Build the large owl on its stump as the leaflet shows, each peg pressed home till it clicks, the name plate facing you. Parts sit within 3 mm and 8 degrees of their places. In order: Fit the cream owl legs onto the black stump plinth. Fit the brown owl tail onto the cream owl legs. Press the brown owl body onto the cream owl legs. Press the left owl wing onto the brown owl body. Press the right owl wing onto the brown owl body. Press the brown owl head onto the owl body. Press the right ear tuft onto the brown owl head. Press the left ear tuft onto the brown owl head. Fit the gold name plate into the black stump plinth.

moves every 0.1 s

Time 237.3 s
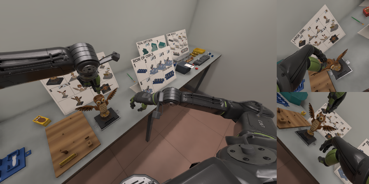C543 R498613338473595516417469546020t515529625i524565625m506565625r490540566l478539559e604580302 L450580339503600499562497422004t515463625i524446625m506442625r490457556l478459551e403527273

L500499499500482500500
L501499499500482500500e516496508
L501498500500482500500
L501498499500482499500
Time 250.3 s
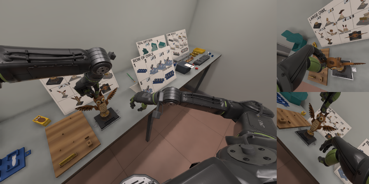C543 R498612338473595516417469546020t515529625i524565625m506565625r490540566l478539559e604580302 L446584335502600502594499467005t515463624i523443625m506443625r490458556l478458551e413521276

L499502499
L499502499
hold
hold
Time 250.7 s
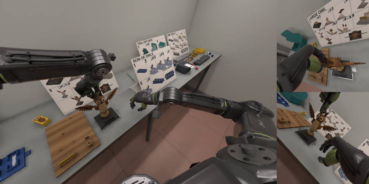C543 R498612338473595516417469546020t515529625i524565625m506565625r490540566l478539559e604580302 L446585335502600502595499467004t514463624i523444625m506443625r490457556l478458551e413521276

hold
Rt500498500i499502500
Rt500490502i499512503m499492494
Rt500476502i498527502m499481477
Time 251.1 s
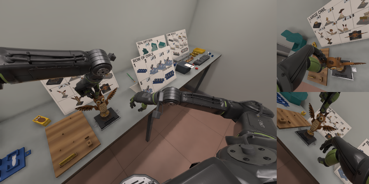C543 R498612338473595516417469546024t515526625i523568626m506563624r490540566l478539559e604580302 L445585335502600502595499467004t514463624i523444625m506443625r490457556l478458551e413521276

Rt500466499i495533499m500480461
Rt500470497i492528496m501489463 Lt502490497m500506497
Rt501481496m501499475
Rm501500488
